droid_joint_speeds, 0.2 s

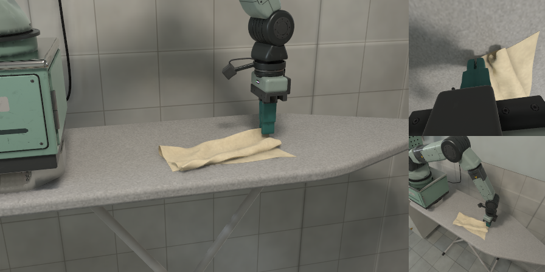R joints -3 62 7 88 -13 30 16, 531 34 913, 0 -1 -100, 1 -100 1, 2. Camera 182 -850 1248, 21 91 -35, 97 -23 -1

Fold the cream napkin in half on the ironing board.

[0.12, -0.24, 0.03, 0.16, 0.01, 0.08, -0.09, 1.00]
